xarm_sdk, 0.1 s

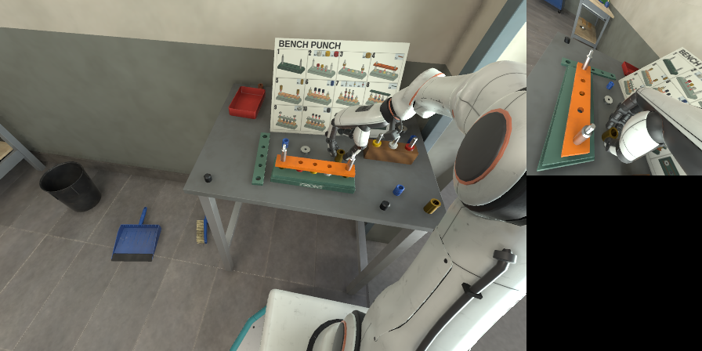R 600 31 37, 0 0 -100, 50 86 0, 16, tips 21 47 176, 33 83 178, 9 85 178, -14 57 91, -30 56 81. Base. Camera 16 171 597, 62 12 -78, 19 -98 0
arm.set_servo_cartesian([599.8, 31.1, 36.9, 180.0, -0.1, 149.8])
arm.set_gripper_position(101)
arm.move_thumb(21.2, 46.7, 176.3)
arm.move_index(33.4, 83.3, 178.2)
arm.move_middle(9.0, 85.2, 177.7)
arm.move_ring(-13.8, 57.4, 90.5)
arm.move_little(-30.2, 55.8, 81.5)
base.move(0.0, 0.0, 0.0)

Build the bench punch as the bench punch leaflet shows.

arm.set_servo_cartesian([599.9, 31.2, 37.2, 180.0, -0.1, 149.8])
arm.set_gripper_position(8)
arm.move_thumb(22.2, 54.8, 174.6)
arm.move_index(32.5, 79.3, 176.8)
arm.move_middle(9.2, 82.2, 176.8)
arm.move_ring(-13.8, 57.4, 86.5)
arm.move_little(-29.2, 56.8, 77.4)
